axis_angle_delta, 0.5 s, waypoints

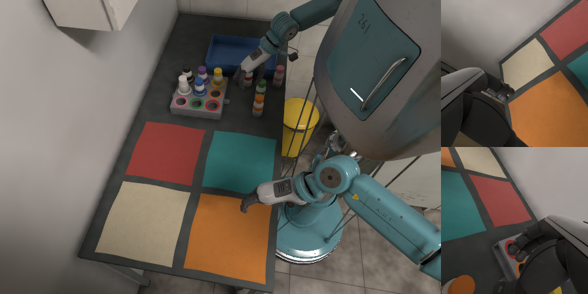R 249 -299 155, 0 0 -100, 99 11 0, 43, tips 15 18 124, 21 76 125, 4 76 125. L 334 170 203, 0 0 -100, -98 19 0, 96, tips 15 12 123, 21 -106 124, 4 -106 125. Base. Camera 506 400 885, -11 -53 -84, -98 21 0

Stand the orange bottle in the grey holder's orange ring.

right position: -3.9 2.4 -3.0; rotation: 0.01 0.03 -1.00 2.0; gripper: 4.4; thumb: 0.0 0.0 0.0; index: 0.0 0.1 0.0; middle: 0.0 0.0 0.0
left position: 0.0 0.0 0.0
base: 0.0 0.0 0.0
